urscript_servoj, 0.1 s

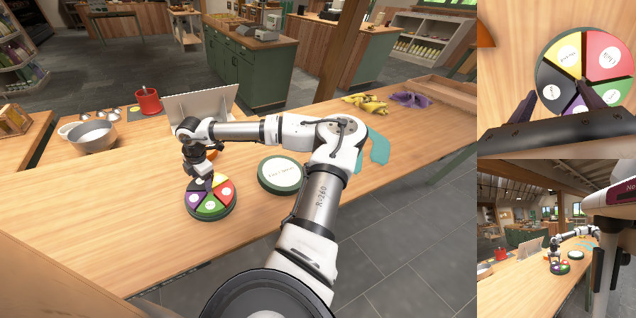R joints 15 103 -96 115 -80 79 123, 574 300 54, 0 1 -100, -43 -90 -1, 79. Torso joints 640. Base. Head 21 45. Camera 246 29 573, 66 25 -71, 36 -93 0
servoj([0.2678, 1.7961, -1.6696, 2.0002, -1.4012, 1.3781, 2.1461])
rq_move(73)
set_torso([0.640])
set_base([0.000, 0.000, 0.0000])
set_head([0.3655, 0.7864])

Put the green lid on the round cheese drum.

servoj([0.2768, 1.8332, -1.6160, 1.9919, -1.3444, 1.4145, 2.1331])
set_base([0.000, 0.000, 0.0001])
